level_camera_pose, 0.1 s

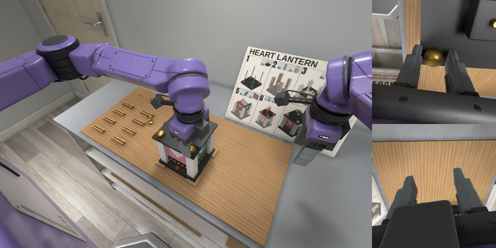R 272 389 264, 0 100 0, -39 0 -92, 56. L -6 405 295, 0 100 0, 63 0 78, 36. Base. Camera 580, -4 73 69, 100 5 0
R568597316500600500461500408056 L499601324500600500563500578036 B500500500

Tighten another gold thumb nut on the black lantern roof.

L499601324500600500562500578000
